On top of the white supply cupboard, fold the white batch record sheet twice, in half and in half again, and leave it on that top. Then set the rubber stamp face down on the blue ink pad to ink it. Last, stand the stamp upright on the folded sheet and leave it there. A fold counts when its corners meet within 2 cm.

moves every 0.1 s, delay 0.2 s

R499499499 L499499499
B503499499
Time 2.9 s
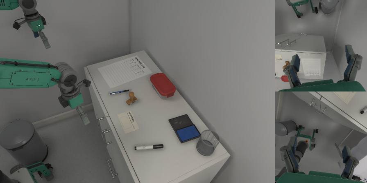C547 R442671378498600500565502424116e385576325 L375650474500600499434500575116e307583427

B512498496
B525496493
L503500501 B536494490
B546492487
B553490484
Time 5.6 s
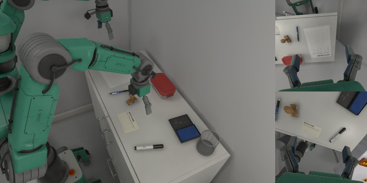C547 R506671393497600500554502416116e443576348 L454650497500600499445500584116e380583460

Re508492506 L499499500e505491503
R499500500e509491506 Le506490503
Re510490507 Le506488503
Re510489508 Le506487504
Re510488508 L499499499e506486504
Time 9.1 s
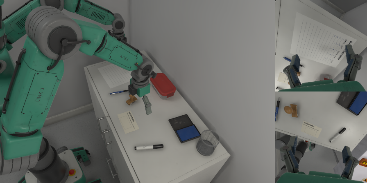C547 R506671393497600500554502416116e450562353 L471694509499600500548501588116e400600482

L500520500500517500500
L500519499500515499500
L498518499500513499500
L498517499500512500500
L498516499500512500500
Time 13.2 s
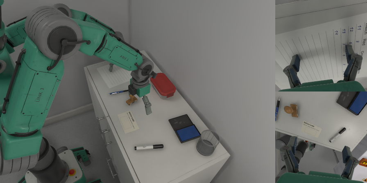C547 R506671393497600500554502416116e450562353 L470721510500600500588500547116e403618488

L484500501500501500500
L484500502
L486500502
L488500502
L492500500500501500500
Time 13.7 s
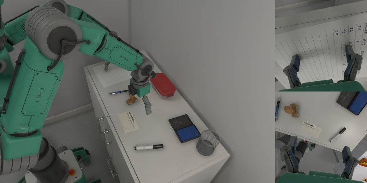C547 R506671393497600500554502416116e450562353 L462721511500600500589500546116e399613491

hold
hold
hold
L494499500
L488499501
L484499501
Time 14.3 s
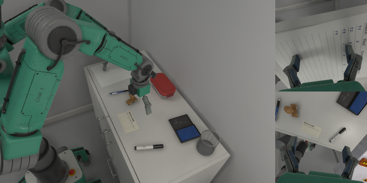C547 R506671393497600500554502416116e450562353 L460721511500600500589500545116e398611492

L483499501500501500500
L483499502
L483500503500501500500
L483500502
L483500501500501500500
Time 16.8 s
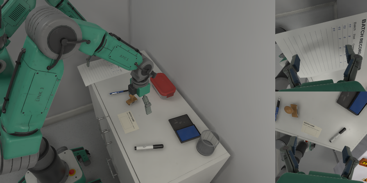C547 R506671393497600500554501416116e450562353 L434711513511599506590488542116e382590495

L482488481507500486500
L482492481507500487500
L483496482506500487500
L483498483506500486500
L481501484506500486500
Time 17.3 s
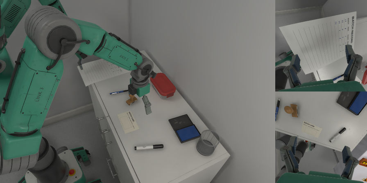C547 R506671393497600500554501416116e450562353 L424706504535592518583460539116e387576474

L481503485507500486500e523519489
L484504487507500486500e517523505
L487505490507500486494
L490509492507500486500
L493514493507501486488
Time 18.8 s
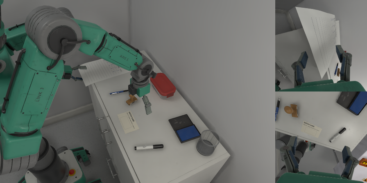C547 R506671393497600500554502416116e450562353 L412719493580544539541410517081e411622478

L500499500500500500477
L501500500500500500460
L502500500500500500460
L501500500500500500460
L500499500500500500486
hold
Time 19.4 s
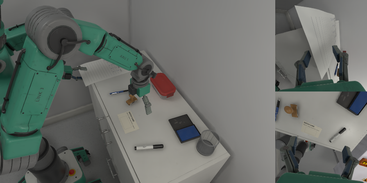C547 R506671393497600500554502416116e450562353 L413719493581544539540410517049e411622478

L500498499500500500476
hold
hold
hold
L499499500500500500491
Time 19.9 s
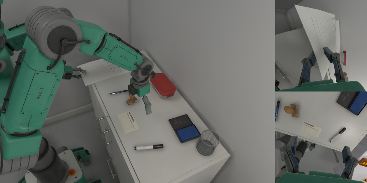C547 R506671393497600500554502416116e450562353 L413719494581544539541410517017e411622477

hold
hold
L499498499500500500494
hold
hold
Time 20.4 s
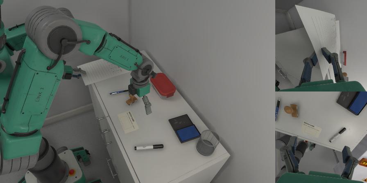C547 R506671393497600500554502416116e450562353 L413720494581544539541410518006e411622478

hold
hold
hold
hold
hold
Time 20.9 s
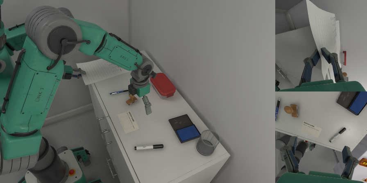C547 R506671393497600500554502416116e450562353 L413719494581544539541410518002e411622478

hold
hold
hold
hold
hold
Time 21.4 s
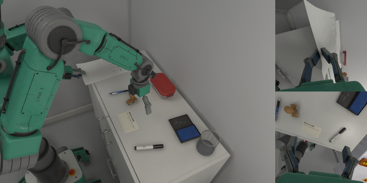C547 R506671393497600500554502416116e450562353 L413719494581544539541410518002e411622478

hold
hold
hold
hold
hold
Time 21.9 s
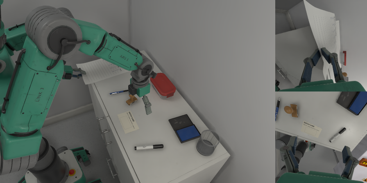C547 R506671393497600500554502416116e450562353 L413719494581544539541410518003e411622478

hold
hold
hold
hold
L500499499
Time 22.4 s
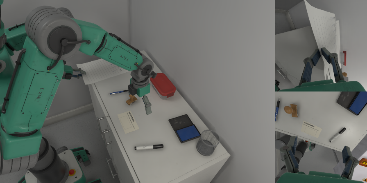C547 R506671393497600500554502416116e450562353 L413719494581544539541410518004e411622478

hold
hold
hold
hold
hold
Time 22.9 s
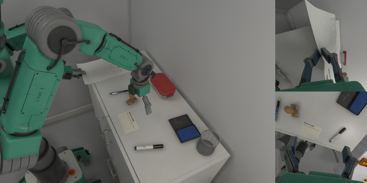C547 R506671393497600500554502416116e450562353 L413720494581544539541410518003e411622478

hold
hold
hold
hold
hold
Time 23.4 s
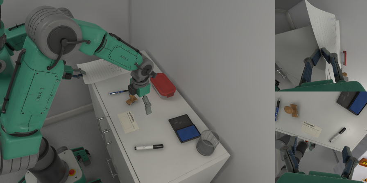C547 R506671393497600500554502416116e450562353 L413720494581544539541410518002e411622477

hold
hold
hold
hold
hold
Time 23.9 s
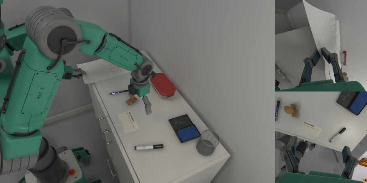C547 R506671393497600500554502416116e450562353 L413720494581544539541410518003e411622477

hold
hold
hold
hold
hold
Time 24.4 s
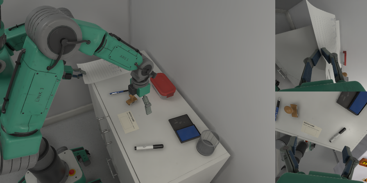C547 R506671393497600500554502416116e450562353 L413720494581544539541410518003e411622477

hold
hold
hold
hold
hold
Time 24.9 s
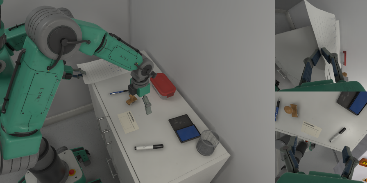C547 R506671393497600500554502416116e450562353 L413720494581544539541410518003e411622477

hold
hold
hold
hold
hold
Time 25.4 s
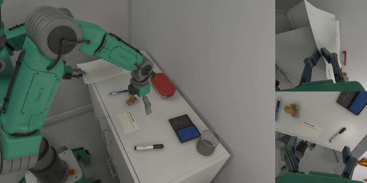C547 R506671393497600500554502416116e450562353 L413720494581544539541410518003e411622477

hold
hold
R496500514503502501488 L500496500499500503500e498488500
R492501530506503503477 L500493500497500506500
R491502536507504504500 L500491500496500508500
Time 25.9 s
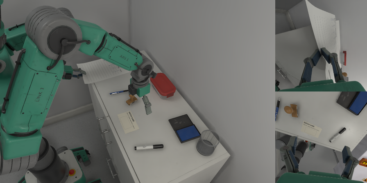C547 R506671393497600500554502416116e450562353 L413720494581544539541410518002e411622477

R490503537507504504477 L500491500496500508500
R490505537507504503500 L501491499497500508500
R490506536507504503489 L500490499497500508500
R490507537507504504500 L500490499496500508500
R490507537507504504490 L500489500496500508500
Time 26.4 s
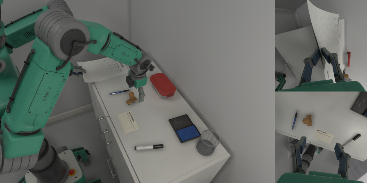C547 R502674411491599512548515413082e454567358 L414716494574557536552418523003e409608474

R490507536508504503500 L500489500496500508500
R489507536508504503489 L500488500496500509500
R488508537507503503500 L500488499496500510500
R488509538507503503491 L500488499495500509500
R488510541508503503500 L501488500495500509500
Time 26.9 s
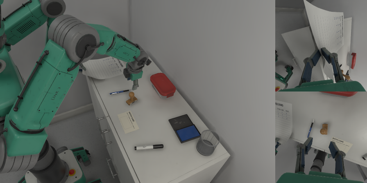C547 R496679432486596525539529413047e458574365 L414711494564570531564429529003e405592467

R487511543508502503491 L501488500496500510500
R485513544508501503500 L501488499496500510500
R486515544508502503490 L501488499496500509500
R487516545508502503500 L500487500496500509500
R487516544508501502492 L500487500496500508500
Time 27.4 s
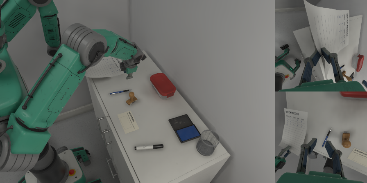C547 R489686455481591538534542416029e461586375 L415705494550583525576444534002e396578461

R487517541508501502500 L501487499496500508500
R488518537508502502490e507539514 L500487499496500508500
R490518531509502503500 L502487499496500508500
R493517526508502503500 L502488499496500508500
R494515520506501501500 L502489499497500507500
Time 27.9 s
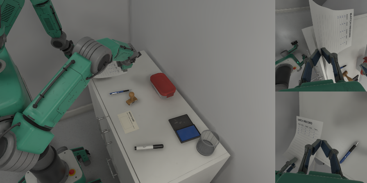C547 R482696479478584550528555421000e462605385 L415699495536591518583460538003e384567464

R494514516504500500500 L501491499497500506500
R495514513503500501500 L501492499497500505500
R497514511503500501500 L502493500498500504500
R498514508503500500500 L501494499498500505500
R498513504503500500500 L501495499498500505500
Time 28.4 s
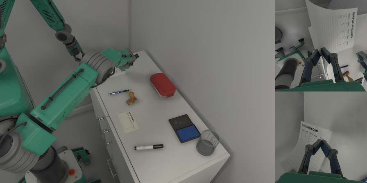C547 R478706491475578558525563426000e462620390 L416694495524596512587473540003e373564472

R498507501
R499501499
hold
hold
hold
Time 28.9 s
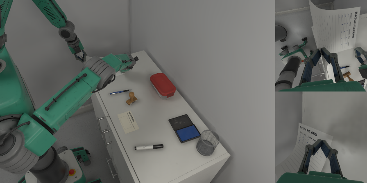C547 R477712495475576560525565429000e462628392 L417693496518598509589479541003e370564476

hold
R500497498
R499496497 L500498498
hold
hold
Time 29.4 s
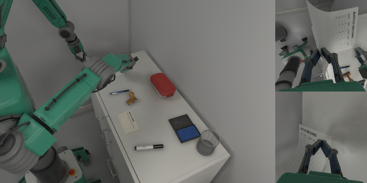C547 R477712494475576561525565429000e462628391 L417693496518598509589479541004e370564476

hold
hold
hold
hold
hold
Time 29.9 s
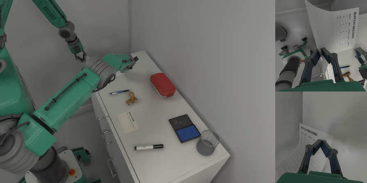C547 R477711494475576561525565429000e462627391 L417693495518598509589479541003e370564476

hold
hold
hold
hold
hold
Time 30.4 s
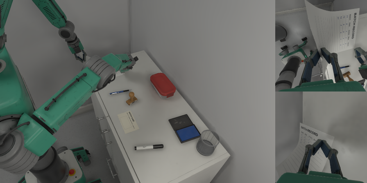C547 R477711494475576561525565429000e462627391 L417693495519598509589479541002e370564476

hold
hold
hold
hold
hold
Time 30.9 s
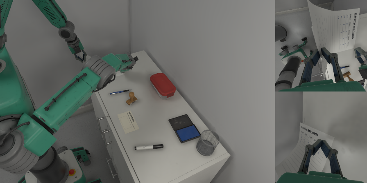C547 R477711494475576561525565429000e462627391 L417693495519598509589479541003e370564476

hold
hold
hold
hold
hold
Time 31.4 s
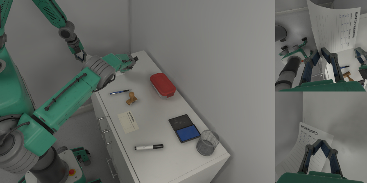C547 R477711494475576561525565429000e462627391 L417693495518598509589479541003e370564476

hold
hold
hold
hold
hold
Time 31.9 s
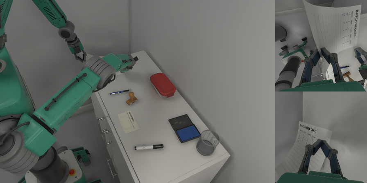C547 R477711494475576561525565429000e462627391 L417693495518598509589479541003e370564476

hold
hold
hold
hold
hold
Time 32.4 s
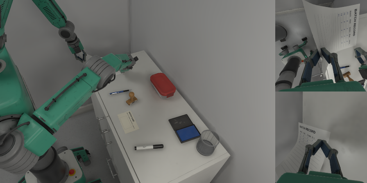C547 R477711494475576561525565429000e462627391 L417693495518598509589479541002e370564476

hold
hold
hold
hold
hold
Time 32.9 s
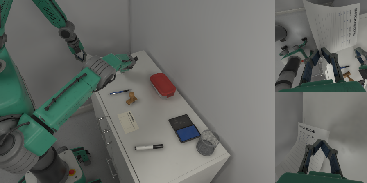C547 R477711494475576561525565429000e462627391 L417693495518598509589479541003e370564476

hold
hold
hold
hold
hold
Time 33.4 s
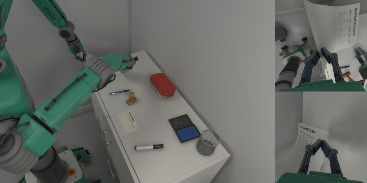C547 R477711494475576561525565429000e462627391 L417693495518598509589479541004e370564476

hold
hold
hold
hold
hold
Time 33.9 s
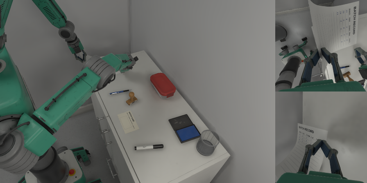C547 R477711494475576561525565429000e462627391 L417693495518598509589479541003e370564476

hold
hold
hold
hold
hold
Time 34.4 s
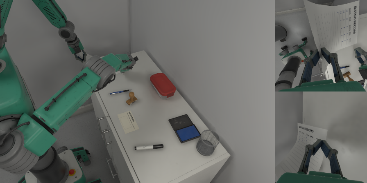C547 R477711494475576561525565429000e462627391 L417693495518598509589479541003e370564476

hold
R502504499
R505510500
R505512500
R504509500
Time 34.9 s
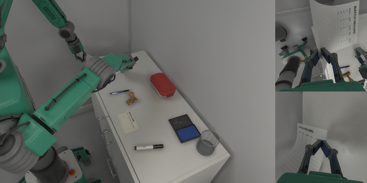C547 R478712494475576561525565429000e462628391 L417693495518598509589479541002e370564476

R502506499
R500504498 L500498499
R499502497 L503497500499500502500
R499500498 L506495501498500505500
L507494502498500506500
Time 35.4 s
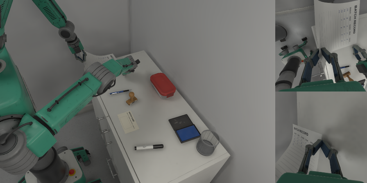C547 R480718495475576560525565429000e462636392 L417693496518598509589479541003e370564476

R499499498 L507494502497500506500
L508495502497500505500
L509495503498500505500
L511494504497500506500
L511494504497500507500
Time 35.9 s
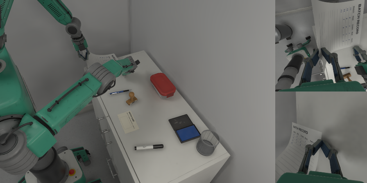C547 R480719495475576561525565429000e462636392 L421691497509600504590490542003e368567482

L512495504497500507500
L513495504496500507500
L513496505496500507500
L512497505497500507500
L512498505498500507500
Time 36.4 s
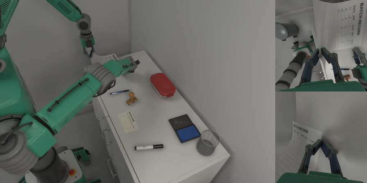C547 R480719495475576561525565429000e462636392 L428689501495600498591505542004e372573487

L513499505498500505500
L513500505498500504500
L513500505498500505500
L513500505498500505500
L512500505498500504500
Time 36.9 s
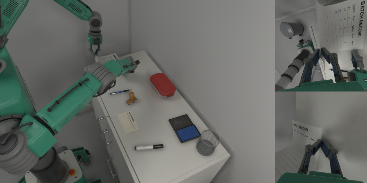C547 R480719495475576561525565429000e462636392 L435689504484598492589518541003e379581490

L512500505499500503500
L512501504499500502500
L511503504499500502500
L511504505499500502500
L511504504499500502500
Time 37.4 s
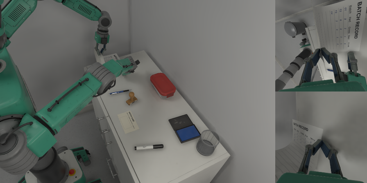C547 R480719495475576560525565429000e462636392 L442690508477597489588526540002e387590491

L509504503
L505502502500500501500
hold
hold
hold
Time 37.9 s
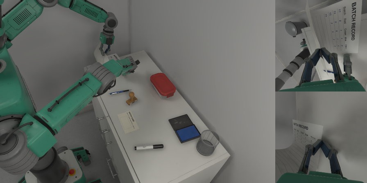C547 R480719495475576560525565429000e462636392 L447692510473595487587530540002e392597491

hold
hold
hold
hold
hold
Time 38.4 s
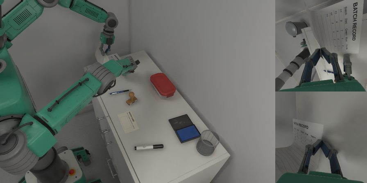C547 R480719495475576561525565429000e462636392 L447692511473595487587530540003e392597491

hold
hold
hold
hold
hold
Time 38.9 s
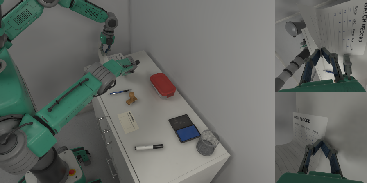C547 R480719495475576561525565429000e462636392 L447692511473595487587530540003e392597491

hold
hold
hold
hold
hold
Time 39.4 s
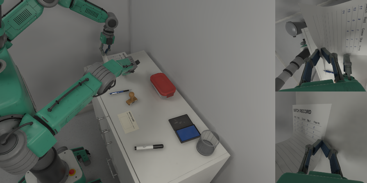C547 R480719495475576561525565429000e462636392 L447692511473595487587530540003e392597491

hold
hold
hold
hold
hold
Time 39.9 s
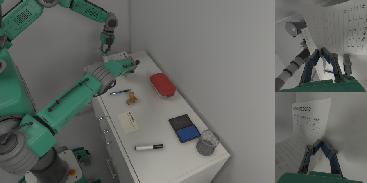C547 R480719495475576561525565429000e462636392 L447692511473595487587530540003e392597491

hold
hold
hold
hold
hold
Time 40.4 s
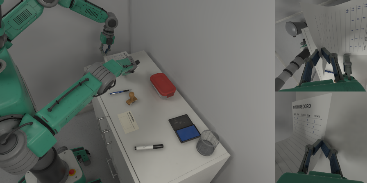C547 R480719495475576561525565429000e462636392 L447692511473595487587530540003e392597491

hold
hold
hold
hold
hold
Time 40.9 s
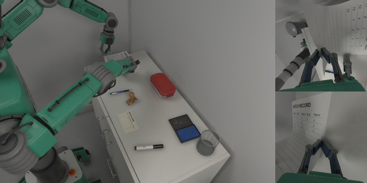C547 R480719495475576561525565429000e462636392 L447692511473595487587530540003e392597491

hold
hold
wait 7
R499495499500501500500
R498491500500502500500
R496491503501504500500
